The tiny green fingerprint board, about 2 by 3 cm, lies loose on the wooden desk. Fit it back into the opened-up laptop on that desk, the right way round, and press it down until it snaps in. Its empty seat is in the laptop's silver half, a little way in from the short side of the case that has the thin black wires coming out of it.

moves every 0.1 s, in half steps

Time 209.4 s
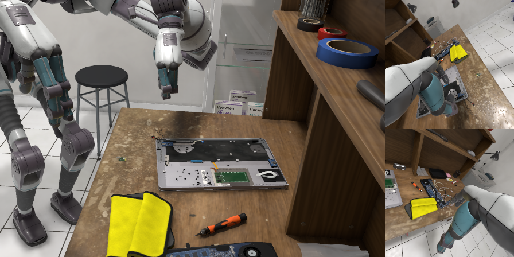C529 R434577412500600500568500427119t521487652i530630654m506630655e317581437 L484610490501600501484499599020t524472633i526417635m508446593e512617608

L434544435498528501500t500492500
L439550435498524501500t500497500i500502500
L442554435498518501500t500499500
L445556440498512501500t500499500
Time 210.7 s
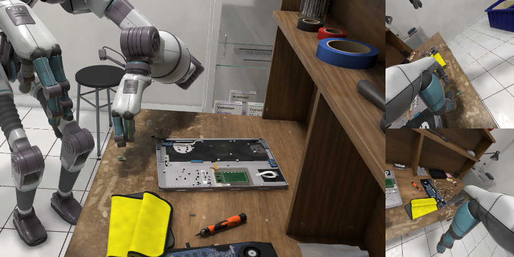C529 R434577412500600500568500427119t521487652i530630654m506630655e317581437 L463632468500600500504500600011t524464633i526420635m508445593e499629590

L496514498e502500503
L495526496500498500500
L495538496
L494546499
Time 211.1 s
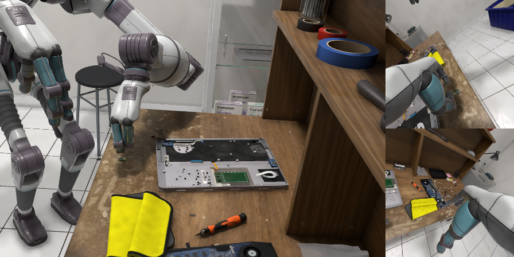C529 R434577412500600500568500427119t521487652i530630654m506630655e317581437 L462637468500600500503500600011t524464633i526420635m508445593e499631591

L497548502
L497542502
L498532501
L497518499
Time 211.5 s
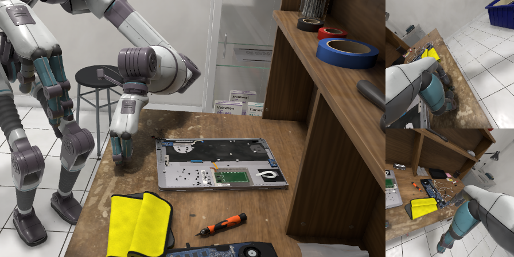C529 R434577412500600500568500427119t521487652i530630654m506630655e317581437 L461646468500600500503500600011t524464633i526420635m508445593e497635594

hold
L500502500
hold
hold
Li499499501
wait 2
L500504500
Li499498501
L500502500i500499501
Lt500497500i500503501
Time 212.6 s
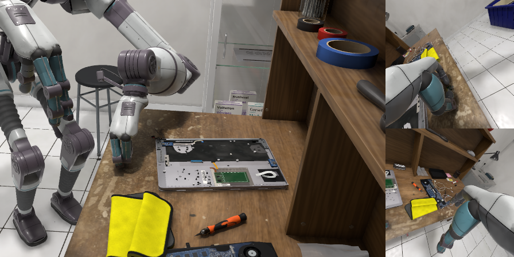C529 R434577412500600500568500427119t521487652i530630654m506630655e317581437 L461647468500600500503500600011t524464633i526420635m508445593e496635595

Lt500495500i500504501
Li501505500
Li501505500
Lt500498500i501505500
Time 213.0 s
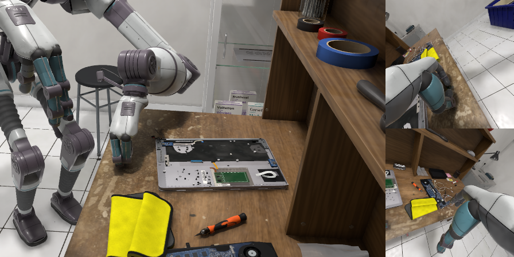C529 R434577412500600500568500427119t521487652i530630654m506630655e317581437 L461647468500600500503500600004t524459633i527426635m508445593e496635595

Lt500498500i500504500
Lt500497500i500504501
Lt500496500i500504501
Lt500499499i500501500m500500499
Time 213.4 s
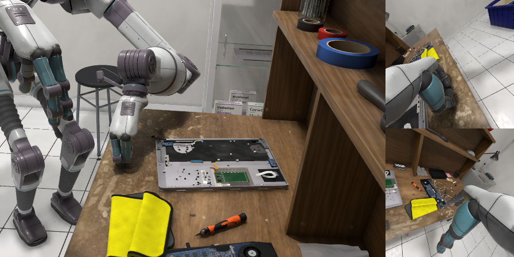C529 R434577412500600500568500427119t521487652i530630654m506630655e317581437 L461647468500600500503500600001t524458634i527429636m508445593e496635594

Lt500497498i500502498m500501496
hold
Lt501495498i501504499m500500496
L501500502m501500496
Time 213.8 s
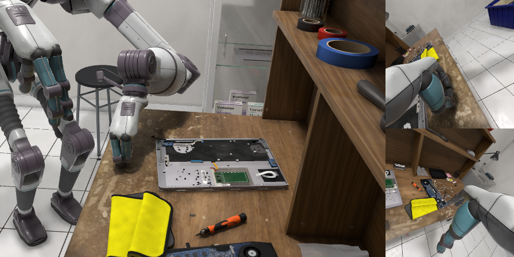C529 R434577412500600500568500427119t521487652i530630654m506630655e317581437 L461647468500600500503500600001t524458633i527428635m508446588e496635594

Lm501500496
Lm500500496
hold
L500500500m500500496
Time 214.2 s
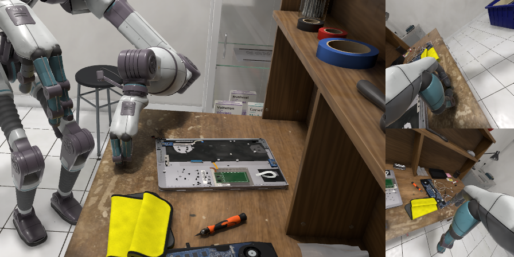C529 R434577412500600500568500427119t521487652i530630654m506630655e317581437 L461647468500600500503500600001t524458633i527429636m509446584e497635595

L502492499
L505480497
L518468491500496500500
L534460483500494500500
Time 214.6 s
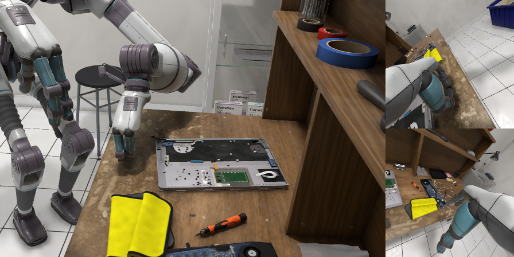C529 R434577412500600500568500427119t521487652i530630654m506630655e317581437 L464642467500600500501500600001t524458633i527429636m509446581e497633593

L555460474500492500500
L573468465500490500500
L583482459500488500500
L584494457500486500500
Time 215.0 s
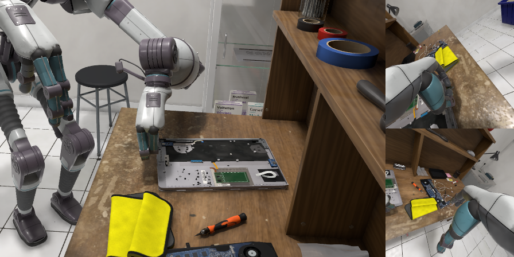C529 R434577412500600500568500427119t521487652i530630654m506630655e317581437 L480636459499600500493500600001t524458633i527429636m509446581e500628588

L578508462499488498500
L568522468499490498500
L548528479499492498500
L527528490499494498500
